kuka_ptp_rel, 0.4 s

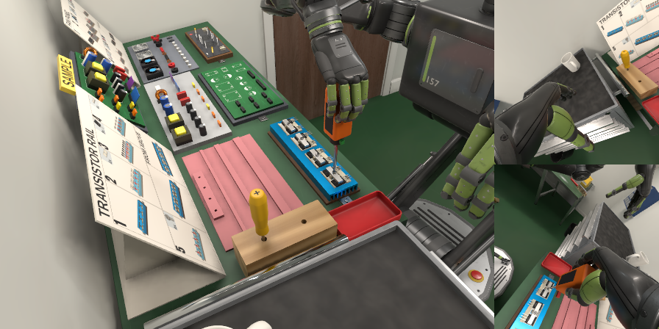R joints 107 34 -77 103 115 -72 -11, 401 -14 1022, 4 0 -100, 10 99 0, 36, tips 15 20 125, 20 70 125, 4 71 126, -13 71 122, -27 65 109. L joints 102 50 -46 98 76 -115 38, 458 289 1124, 0 0 -100, -100 0 0, 96, tips 15 12 123, 21 -106 124, 4 -106 125, -13 -107 122, -28 -104 102. Torso joints 275. Base. Camera 814 425 1431, -30 -67 -68, -87 49 -10

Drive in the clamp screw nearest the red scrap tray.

R: PTP_REL {A1 -0.51, A2 0.06, A3 -0.21, A4 0.19, A5 -0.40, A6 0.36, A7 -0.12}
R: GRIP(21.0)
R: SET_index({index_x 0.5, index_y 1.2, index_z 0.8})
L: PTP_REL {A1 -0.04, A2 -0.08, A3 -0.08, A4 -0.20, A5 -0.11, A6 0.09, A7 -0.12}
